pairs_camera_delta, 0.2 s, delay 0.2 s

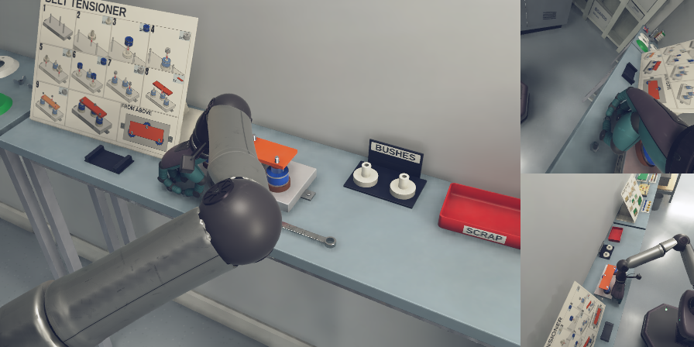R -150 42 1150, 6 77 64, -90 -24 37, 2, tips 17 35 106, 18 58 108, 6 45 63, -10 43 56, -22 42 51. Base. Camera 1641, -6 -77 -64

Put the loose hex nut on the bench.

position x=+0 y=+3 z=+2 grip=-2 thumb thumb_x=+2 thumb_y=+10 thumb_z=-5 index index_x=+2 index_y=-10 index_z=-6 middle middle_x=+0 middle_y=-1 middle_z=+0 ring ring_x=+0 ring_y=+0 ring_z=+0 little little_x=+0 little_y=+0 little_z=+0 | base forward=+0 left=+0 turn_left=+0.0
